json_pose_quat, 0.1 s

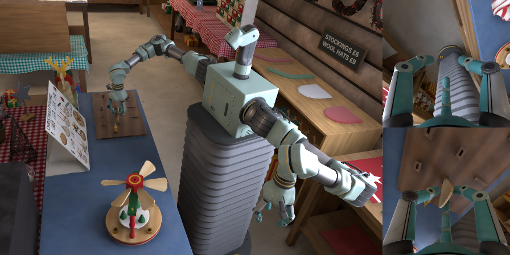R 380 -517 95, 0 0 -100, -98 21 0, 29, tips 0 -23 146, 20 11 147, -19 11 147. L 223 494 310, 1 -1 -100, 99 -11 1, 55, tips 0 36 147, 31 -18 147, -30 -18 147. Base. Camera 798 874 1066, -44 -68 -59, -87 48 10
{"right": {"position": [0.380, -0.517, 0.095], "rotation": [0.001, 0.630, -0.777, -0.001], "gripper": 0.029, "thumb": [0.000, -0.023, 0.146], "index": [0.020, 0.011, 0.147], "middle": [-0.019, 0.011, 0.147]}, "left": {"position": [0.223, 0.494, 0.310], "rotation": [0.008, 0.746, 0.666, 0.001], "gripper": 0.055, "thumb": [0.000, 0.036, 0.147], "index": [0.031, -0.018, 0.147], "middle": [-0.030, -0.018, 0.147]}, "base": [0.000, 0.000, 0.000]}

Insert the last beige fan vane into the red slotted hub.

{"right": {"position": [0.380, -0.518, 0.095], "rotation": [0.000, 0.630, -0.776, 0.000], "gripper": 0.023, "thumb": [0.000, -0.019, 0.146], "index": [0.015, 0.008, 0.147], "middle": [-0.015, 0.009, 0.147]}, "left": {"gripper": 0.054, "thumb": [0.000, 0.036, 0.146], "index": [0.030, -0.018, 0.146], "middle": [-0.030, -0.017, 0.146]}}
